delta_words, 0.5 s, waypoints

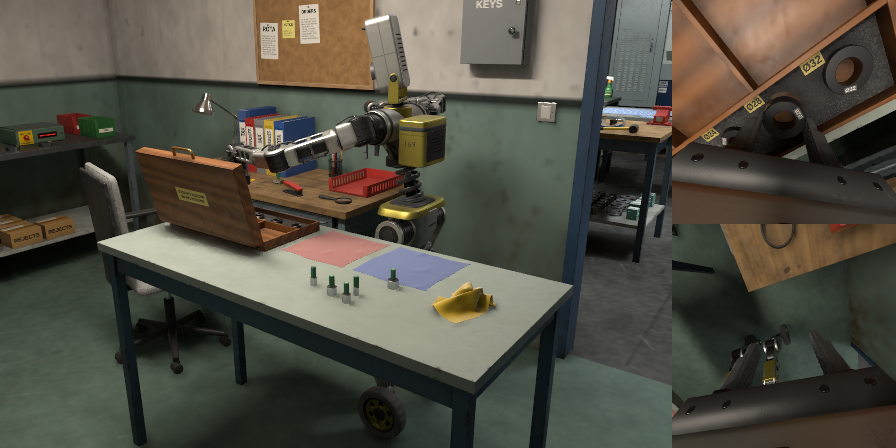R 152 508 2616, -1 100 0, 67 1 74, 68. L -385 621 2231, 0 100 0, -6 0 100, 53. Base. Camera 680, 0 30 95, 100 1 0

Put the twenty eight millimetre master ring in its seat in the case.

R right 0 L down 14 tipaway 0 close 10 B500500500
